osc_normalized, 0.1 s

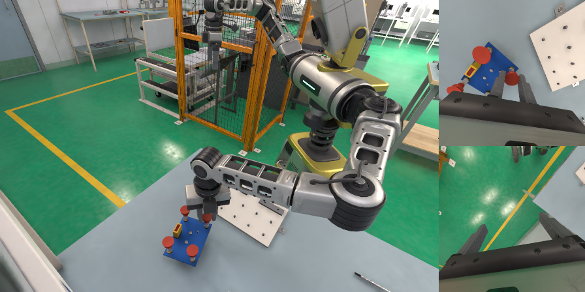R 377 -317 359, 0 0 -100, 0 100 0, 110. L 491 251 100, -1 0 -100, -100 1 1, 27. Base. Camera 565 616 647, -20 -76 -61, -98 21 6

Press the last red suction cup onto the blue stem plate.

[0.000, 0.000, 0.000, 0.000, 0.000, 0.000, -1.00, 0.000, 0.000, 0.000, 0.000, 0.000, 0.000, 0.23, 0.000, 0.000, 0.000]
